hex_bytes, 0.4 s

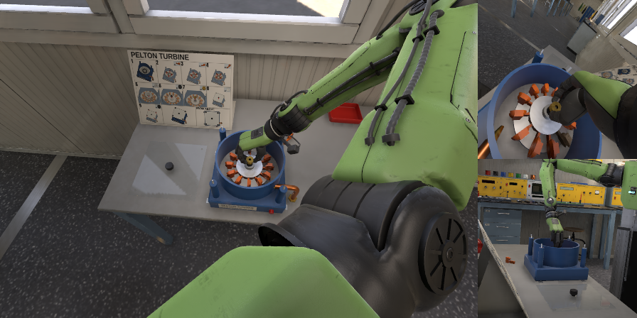R 37 572 366, -1 100 0, -100 -1 8, 17, tips 16 30 124, 24 62 124, 6 62 125, -10 43 56. Base. Head -37 57. Camera 708, 0 84 54, 100 0 0

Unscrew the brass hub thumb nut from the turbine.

8017FA7F186F77648FFB8800800800800800800800800800800800800800800800800800
